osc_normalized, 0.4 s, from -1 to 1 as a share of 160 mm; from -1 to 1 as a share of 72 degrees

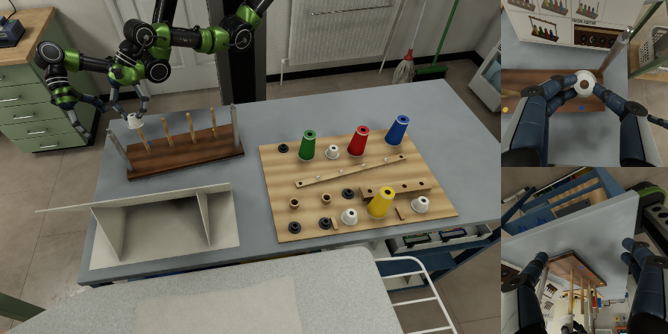R 345 -602 96, 14 39 -91, -94 33 0, 110, tips 0 -65 146, 12 62 147, -12 63 147. L 464 -439 195, 65 -3 -76, -5 -100 0, 19, tips 0 18 145, 12 -18 146, -12 -18 146. Base. Camera 1207 -209 813, -59 10 -80, 21 98 -4

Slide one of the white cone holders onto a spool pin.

[0.000, 0.000, 0.000, 0.000, 0.000, 0.000, -0.75, 0.000, 0.000, 0.000, 0.000, 0.000, 0.000, 0.000, 0.000, 0.000, -0.019, 0.002, 0.010, 0.001, 0.145, 0.000, 0.92, 0.000, 0.000, 0.000, 0.000, 0.000, 0.000, 0.000, 0.000, 0.000, 0.000, 0.000, 0.000]
